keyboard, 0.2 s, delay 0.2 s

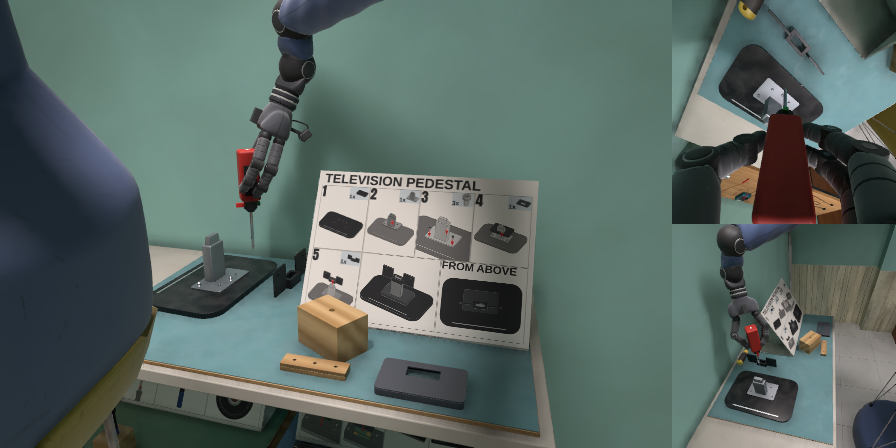R -186 228 1040, -40 90 -16, 33 -2 -94, 36, tips 0 -29 176, 15 29 178, -15 29 178. Base. Camera 1290, 0 29 96, 100 1 0

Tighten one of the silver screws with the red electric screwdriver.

> a26 f15 w15 e2 x15
